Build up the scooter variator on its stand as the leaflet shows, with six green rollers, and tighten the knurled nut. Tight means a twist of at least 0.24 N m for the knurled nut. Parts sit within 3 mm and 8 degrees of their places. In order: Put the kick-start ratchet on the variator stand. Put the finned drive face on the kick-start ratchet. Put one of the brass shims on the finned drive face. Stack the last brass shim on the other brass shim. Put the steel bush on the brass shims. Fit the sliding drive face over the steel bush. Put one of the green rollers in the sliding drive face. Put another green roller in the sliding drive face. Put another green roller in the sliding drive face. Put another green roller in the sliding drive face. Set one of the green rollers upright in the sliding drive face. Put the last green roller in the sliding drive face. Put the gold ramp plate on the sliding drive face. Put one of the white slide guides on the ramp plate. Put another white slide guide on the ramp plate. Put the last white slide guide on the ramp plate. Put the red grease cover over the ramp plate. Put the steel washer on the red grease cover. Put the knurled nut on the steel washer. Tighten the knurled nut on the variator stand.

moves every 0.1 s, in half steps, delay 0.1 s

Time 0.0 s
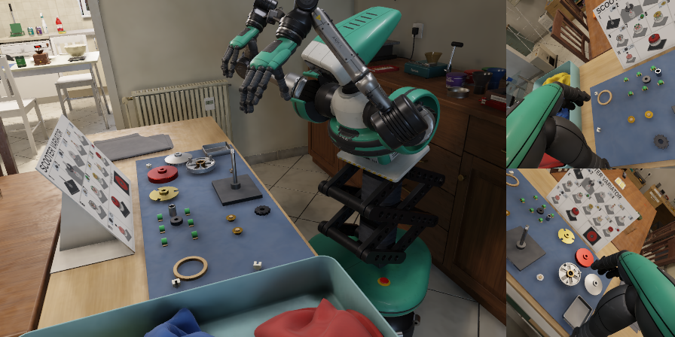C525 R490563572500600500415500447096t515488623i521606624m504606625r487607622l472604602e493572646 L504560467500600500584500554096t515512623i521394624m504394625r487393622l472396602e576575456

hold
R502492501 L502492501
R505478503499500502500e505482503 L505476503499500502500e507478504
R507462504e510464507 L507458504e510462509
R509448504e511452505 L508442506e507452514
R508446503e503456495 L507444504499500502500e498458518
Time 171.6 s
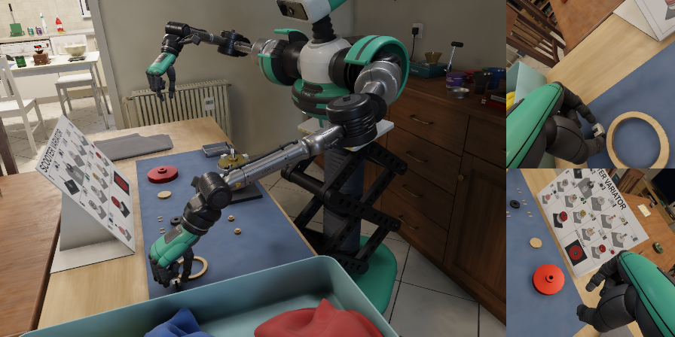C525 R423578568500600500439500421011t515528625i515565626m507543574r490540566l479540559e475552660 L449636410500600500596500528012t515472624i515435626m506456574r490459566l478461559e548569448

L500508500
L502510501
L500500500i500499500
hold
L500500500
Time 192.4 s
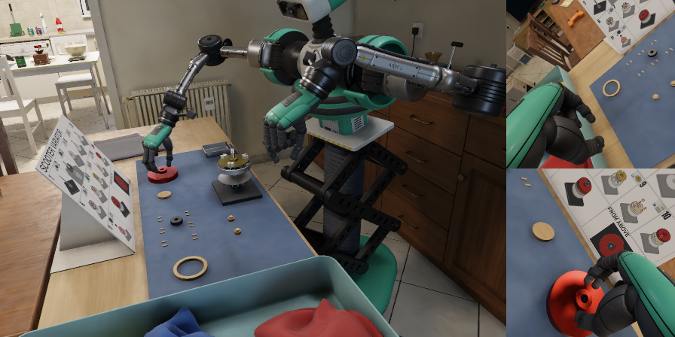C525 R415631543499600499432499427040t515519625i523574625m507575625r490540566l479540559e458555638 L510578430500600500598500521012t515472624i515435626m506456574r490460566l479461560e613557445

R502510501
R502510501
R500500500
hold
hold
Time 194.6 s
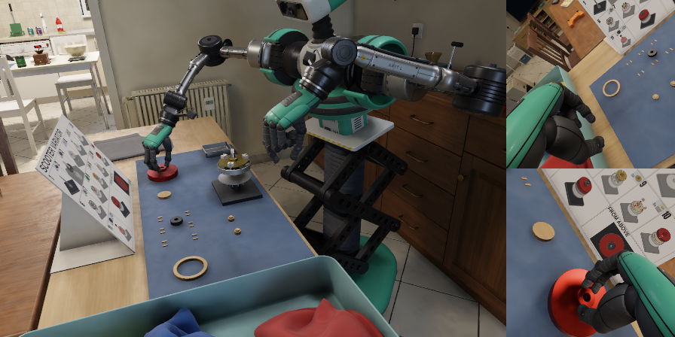C525 R416630543499600499432499427022t515528624i524565625m507566625r490540560l479541554e458555638 L510578430500600500598500521012t515472624i515435626m506456574r490460566l479461560e613557445

R557440469
R581436458
R595434448r500501499l500501499e493468478
R601434447e490462469
R603434444e487460458
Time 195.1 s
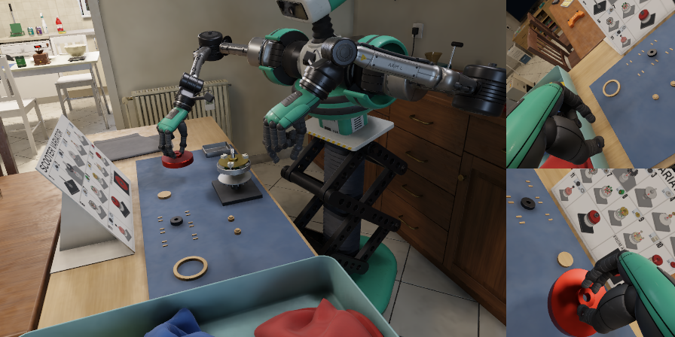C525 R434613533499600499432498427022t515528624i524565625m507566625r490541557l478541552e458550636 L510578430500600500598500521012t515472624i515435626m506456574r490460566l479461560e613557445

R602436446r499501499l500500499e488460446
R599434446e490456440
R593442452e493458439
R570456465e499464448
R545470477
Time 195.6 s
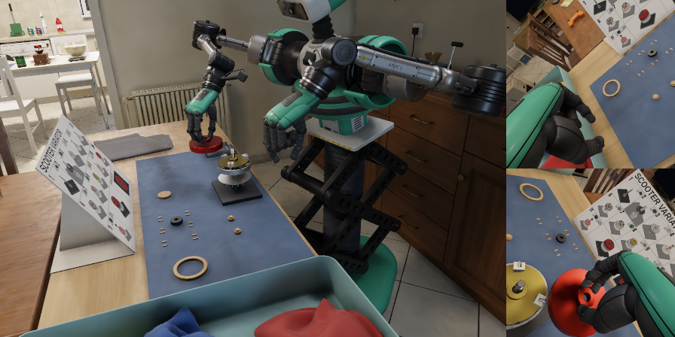C525 R460597520499600499432499427022t515528624i524565625m507566625r490542556l478542551e455539622 L510578430500600500598500521012t515472624i515435626m506456574r490460566l479461560e613557445

R521486490
R507494497
hold
hold
R509500494
R523500487498500499500
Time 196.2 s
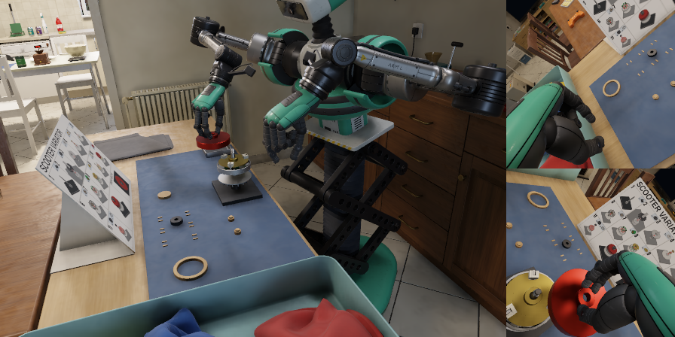C525 R464595518499600499432499427022t515528624i524565625m507566625r490542556l478542551e455536618 L510578430500600500598500521012t515472624i515435626m506456574r490460566l479461560e613557445

R542500477
R553500471498500496500
R552504473
R542512480
R525518488e499500473
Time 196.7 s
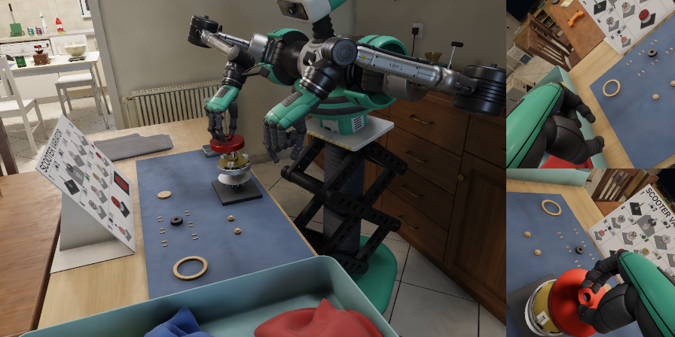C525 R475596511501600498432499427022t515528624i524565625m507566625r490542556l478542551e455534608 L510578430500600500598500521012t515472624i515435626m506456574r490460566l479461560e613557445

R511524495498500499500e499502487
R503526499
R502524501
R500522500
R500524500
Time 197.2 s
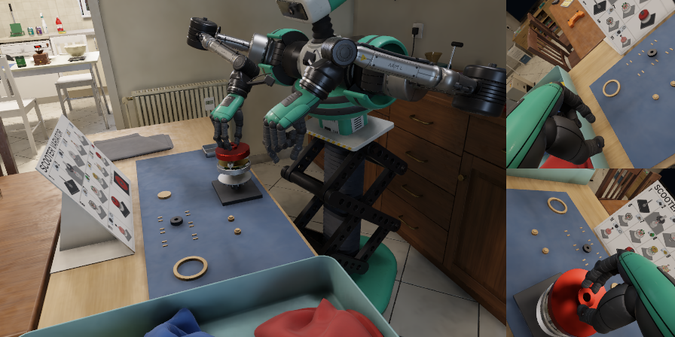C525 R478602510501600498432499427022t515528624i524565625m507566625r490542556l478542551e454536604 L510578430500600500598500521012t515472624i515435626m506456574r490460566l479461560e613557445

R500524500
R500522500
R500516500
R500510500
hold
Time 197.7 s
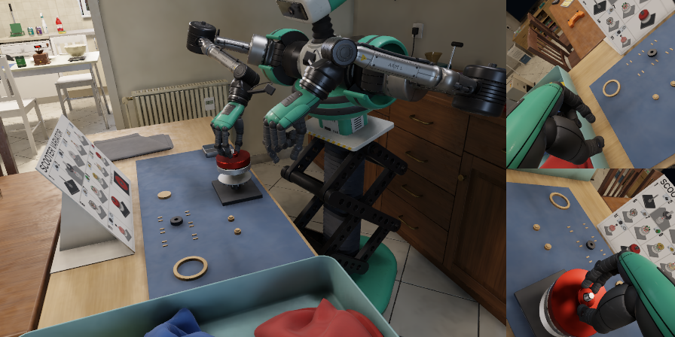C525 R477608510502600498432499427022t515528624i524565625m507566625r490542556l478542551e454539602 L510578430500600500598500521012t515472624i515435626m506456574r490460566l479461560e613557445

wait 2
Lt500501500i500498500
Lt500509502i499488502
Lt499523502i499474501
Lt500533500i500469499
Rt502512497i498494498r500501500 Lt500530497i501473496
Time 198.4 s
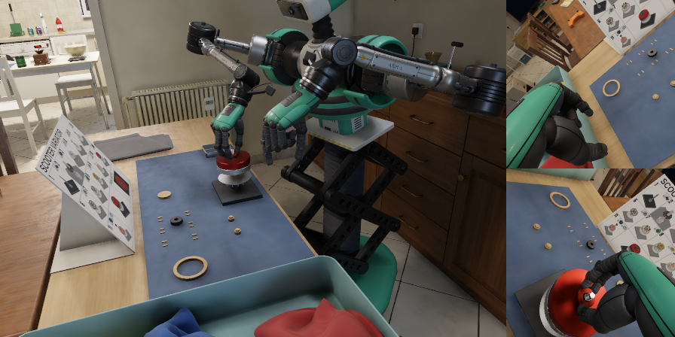C525 R477608510501600498432499427022t515528624i524565625m507566625r490542556l478542551e453539602 L510578430500600500598500521037t515488627i514415627m506456574r490460566l479461560e613557445

hold
Lt500508498
R502500501
hold
hold
hold
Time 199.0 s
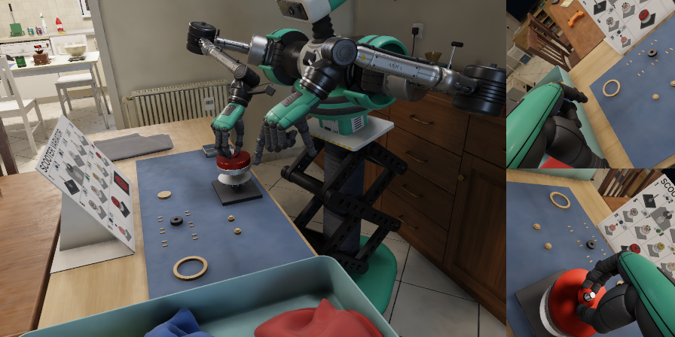C525 R478608510501600498432499427022t516528624i523565625m507565625r490543556l478542551e453539602 L510578430500600500598500521072t515512623i515394624m506456574r490460566l479461560e613557445

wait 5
Rt500506498i500497499m500497499 Lt500490502i500511502
R500498500t499500500i500499500m500499500 L501500503t500484501i500517500
Rt500499500i500501500m500501500 L496504517t500486499i499516496
R500496500t500499500i500502500m500502500 L488508535t500490494i500512489
Rt500498500i500503500m500503500 L479516568500498500500t500491488i501511484
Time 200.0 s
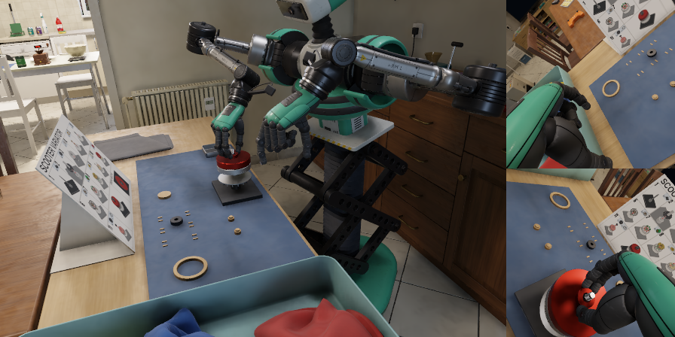C525 R478608510501600498432499427025t516526624i523566625m507566625r490543556l478542551e453539602 L510579431500600500598500521049t515498624i515412624m506456574r490460566l479461560e613557445

R499494502t500498500i500503500m500503500 L471524594t501489485i502510488
R499490502t500493500i500507500m500507500r500498503l500499503 L465530609500498500500t501490488i501510494
R499482502r500497504 L463532615t501488493i500508498
R492470512r500497504l501498506e505484521 L464532618502498501500t500497498i500500499
R479460527500502500500t499498500r500499505l501499504e507482543 L464532618t500498499i500502500
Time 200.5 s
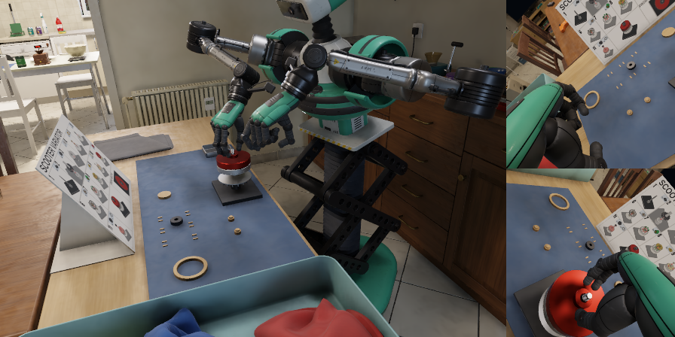C525 R477606510501600498432499427038t516520624i523573625m507573625r490541559l478541553e454538603 L502585455500600500597500523024t516481607i517429608m506456574r490460566l479461560e607557442

R459460554500504500500r500500504e507492579 L464530618499498502500t500498500e413492482
R442468579500506500500r500501503l500500502e512510607 L461530618499496502500
R428472596502508501500r500500502e520522627 L461530618
R423474603502508501500r500500502l500500502e533532633 L463534620500498500500t500498499i500503499m500500499r500500499l500500499
R422474604503508499500e545540627 L465532616500498500500t500499500i500500499m500501500r499500500l500499500
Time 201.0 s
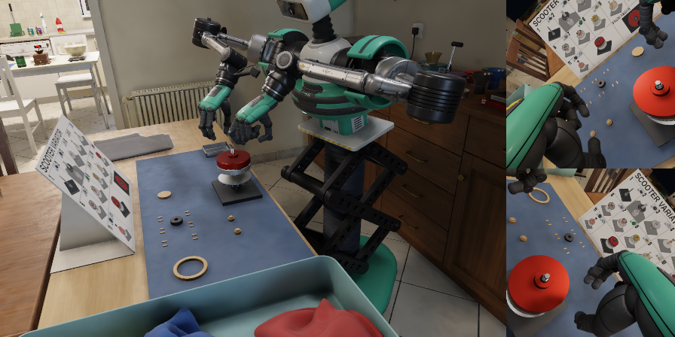C525 R466597526501600497429499430041t515518624i523574625m507574625r490540564l478539558e457538626 L492594486499600499597501525019t516477607i517430608m506456574r490460566l479461560e582556438

R422476604503508499500l501500501e553548615 L465532616i500499500l500500501
R421476603502510501500e558550600 L463536615500498500500m500500501l500500501
R421474603502510501500 L464540614500496500500
R422476604502508501500 L467550610r501500500
R421474603502508501500 L467556606501498503500
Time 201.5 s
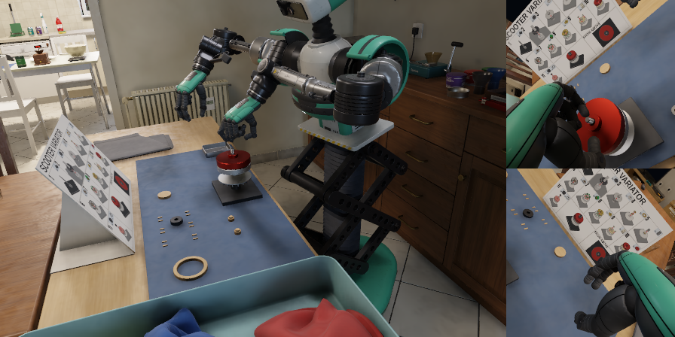C525 R445590554501600498424499435041t515518624i523574625m507574625r490540566l479539559e471551656 L482604517500600499596501528018t516476607i517430608m506457575r489460566l479461560e547558448

R421474603502508501500 L470568595
R422474604504510501500 L475578584e431536574
R423474603503510502500 L482590563e454538558
R423474603502508501500 L489594541499498502500e472544541
R426476599502508501500 L495578521e487538523
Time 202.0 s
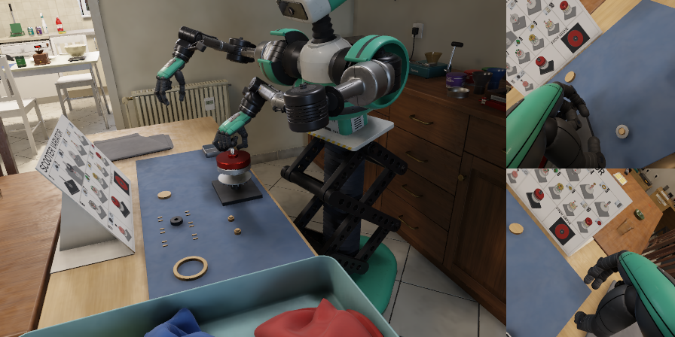C525 R425584582500600499419499442041t515518624i523574625m507574625r490540566l479539559e484562667 L475623541499600499596501529018t516476607i517430608m506456575r490460566l479461560e525567466

R431478591502508501500 L497552508502500501500
R447482568502506501500 L499526502
R468488544502504501500
R484494520
R496498507
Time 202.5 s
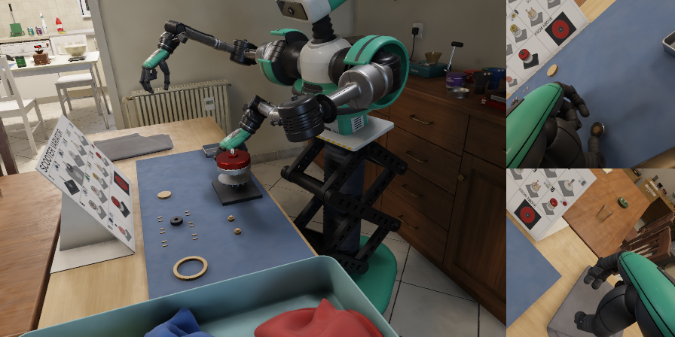C525 R409579602500600499416500446041t515518624i523574625m507574625r490540566l479539559e487563668 L474635544498600500595502530018t516476607i517430608m506456575r490460566l479461560e524574470

hold
hold
L500506500
L499514497
L499520497
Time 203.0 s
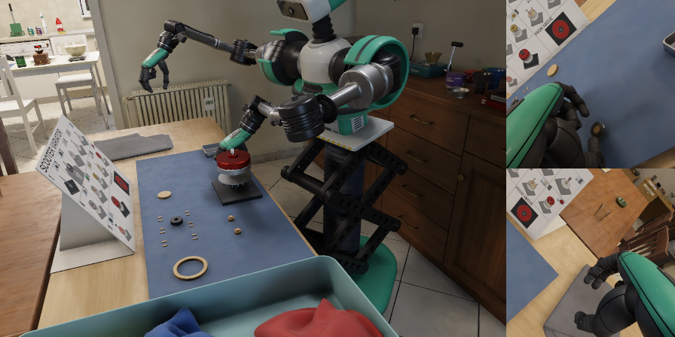C525 R408579603500600499416499446041t515518624i523574625m507574625r490540566l479539559e487563668 L474635544498600500595502530018t516476607i517430608m506456575r490460566l479461560e524574470

L499522497
L501518498
L500510500
L500504500
hold
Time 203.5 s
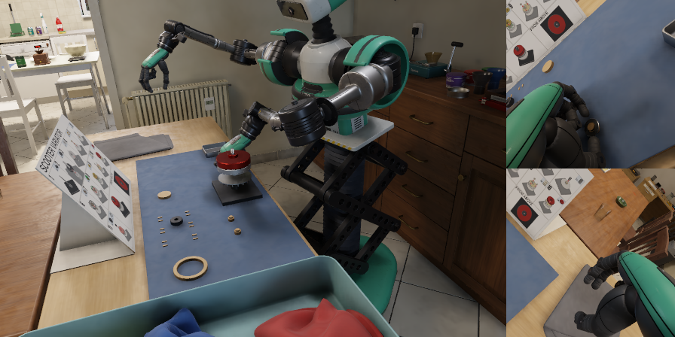C525 R408579603500600499416499446041t515518624i523574625m507574625r490540566l479539559e487563668 L474640543498600500595502530018t516476607i517430608m506456575r490460566l479461560e524576470

hold
hold
Lt501494500i500505500
L503498499t501489500i501511500
Lt500498499i500501499m500500499l500500499
Lt500498498i500502498m500500497r500500498l500500498
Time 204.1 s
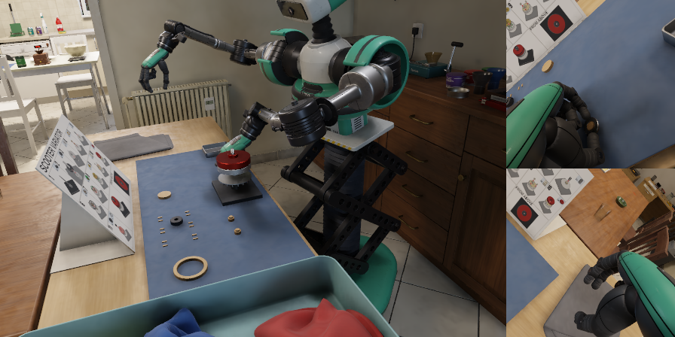C525 R408579603500600499416499446041t515518624i523574625m507574625r490540566l479539559e487563668 L474640543498600500595502530010t517470607i517435608m506456575r490460566l479461560e524576470

Lt501496497i501504497r500500497l501500497
L499500502t501496499i501504499m500500497
Lt501498500i500502500m500500497r500500497l501500497
L499498502t501497499i500502500m500500497r500500497
L499492502m500500497
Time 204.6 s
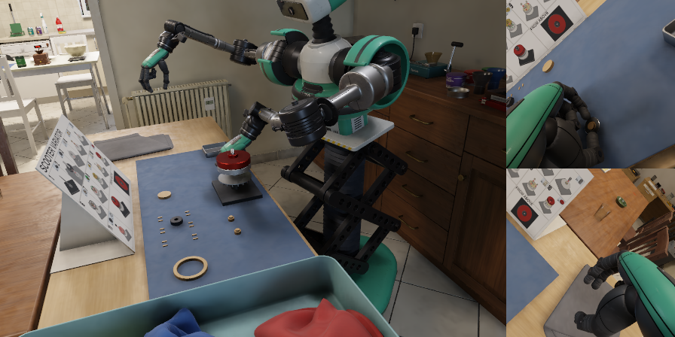C525 R409579603500600500416499446041t515518624i523574625m507574625r490540566l479539559e487563668 L474640543498600500595502530009t517470606i518436607m506456570r491460562l479461556e524576470

L500482500i501503499r499499498l500499499
L499460497t501497499i501504499e498476496
L500436493t500496499m500500499l500499499e500464490
L501412484t500495499i501505498m500499498r500499498l500499498e506456480
L502402468t500494498i501506497m500499497e517452468
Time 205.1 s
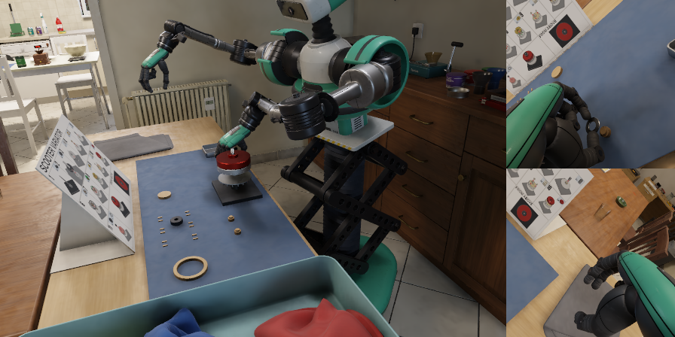C525 R408579603500600499416499446041t515518624i523574625m507574625r490540566l479539559e487563668 L474630542498600500596502530009t518470606i518436608m506456567r490459560l479460554e524572469

L504404445i501507497r500499498l500499498e535452451
L505414421e556458439
L506426402m500500498r500499498e573464431
L508440392e585472432
L509460397e586484440
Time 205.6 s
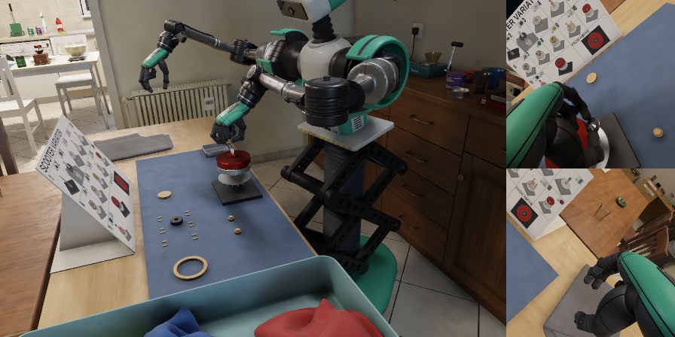C525 R409579603500600499416499446041t515518624i523574625m507574625r490540566l479539559e487563668 L475607523498600500596502530009t518470606i518436608m506455564r490458557l478458552e536560455

L507478411e579494454
L504496437e555500472
L504508466
L501508488
L499502497
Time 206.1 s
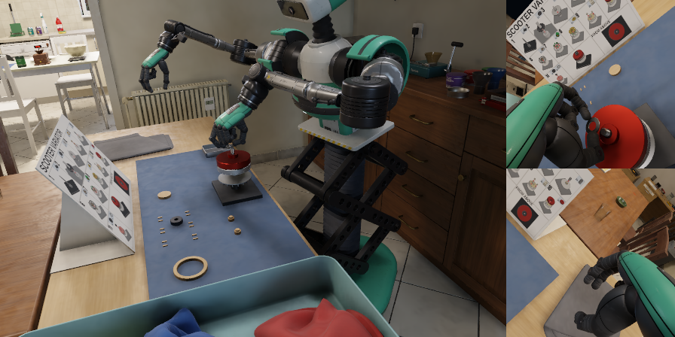C525 R409579603500600499416499446041t515518624i523574625m507574625r490540566l479539559e487563668 L477604506498600500596502529009t518470606i518436608m506455563r490458557l478458552e553559445

L500500500
hold
L502500501
L504500505496500502500
L507502512492500504500
L509504516491500506500
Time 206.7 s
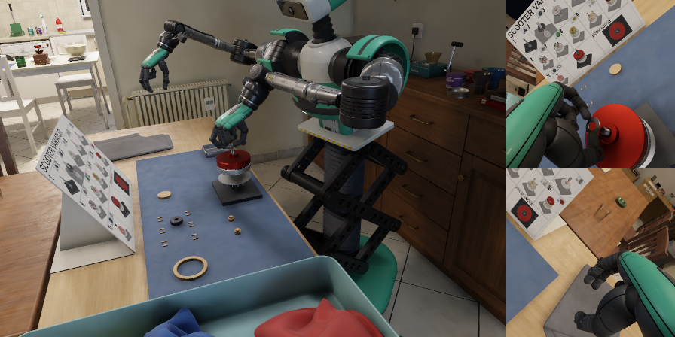C525 R408579603500600499416499446041t515518624i523574625m507574625r490540566l479539559e487563668 L477604506497600498595503530009t518470606i518436608m506455563r490458557l478458552e553559445

L508506513491500506500
L506510509
L502514504497500501500
L502516501
L501516498
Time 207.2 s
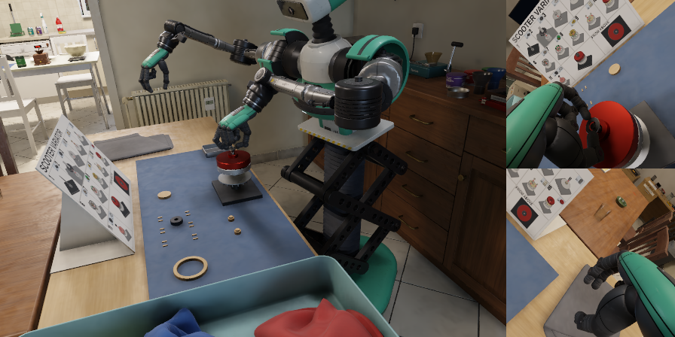C525 R408579603500600499416499446041t515518624i523574625m507574625r490540566l479539559e487563668 L478607509494600492595508529009t518470606i518436608m506455563r490458557l478458552e550560446

L501512498
L501508498
L500504500
hold
hold
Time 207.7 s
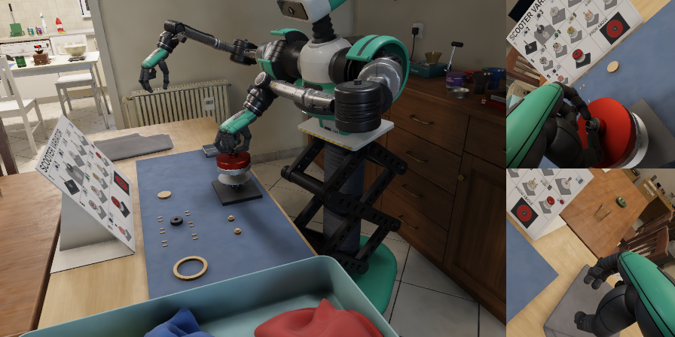C525 R408579603500600499416499446041t515518624i523574625m507574625r490540566l479539559e487563668 L478609509494600492595508529009t518470606i518436608m506455563r490458557l478458552e550561446

hold
R504506483500498500500t500499500i500501500m500501500 Lt500497499i501504498
R510514461500494500500 Lt501500500i500501500
R515526431500488500500i500501500 L500498500t500501500i500499500
R523534405500484500500 L500496500t500502500i500498500
R527542388500480500500 Lt499503500i499497500
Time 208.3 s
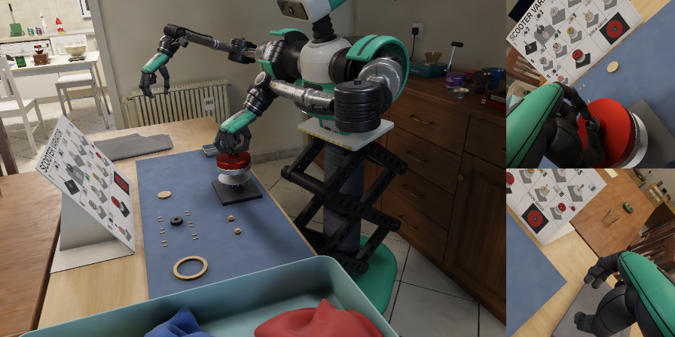C525 R411583593500600500419500441043t515518624i523575625m507575625r490540566l479539559e485562667 L478609509494600492595508529010t518470606i518435608m506455563r490458557l478458552e550561446

R529546382500480500500 L501496498t499506500i499494500m500501504r500501502l500501502
R528546379498480499500 L500490500t499506500m500500506r500501504l500502503
R528546379498480499500e448464448 L501480498m500500506l501503504e499496502
R528546379497480501500 L506468487m500500506r500501506l501502503e516482491
R528542379499480502500 L513460470m500501505l501501503e534476485
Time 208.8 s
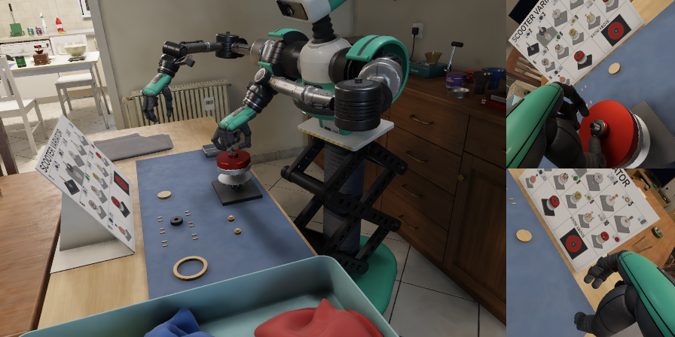C525 R418595561500600500431501428043t515518624i524575625m507575625r490540566l479539559e472554657 L478606508494600492595508529020t517477606i517429608m506456569r490459561l479461555e550560446

R531544379499480502500 L526458443503502499500r500501504e574480473
R531544379497480501500 L537464416m500500502l500500502e608490465
R530546380497480501500 L546466396503502499500e635496468
R528546379497480501500 L550468387504504498500r500500501e642500482
R528544379499480502500 L549468384l500499501e640502496
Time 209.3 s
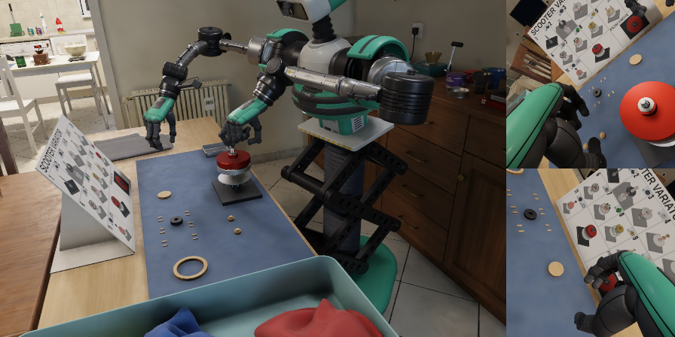C525 R425607529500600500446500416043t515518624i524575625m507575625r490540566l479539559e458546634 L487597488495600494596507528020t517478606i517429608m506456574r490460565l479462558e572556439

R528544379499480502500 L549470384502502497500e627502508
R528544379497480501500 L551470385502502497500e613504518
R528546379497480501500 L551470385502504497500e600504524
R527544378497480501500 L549470384502504497500
R527544378497480501500 L549470384502502497500
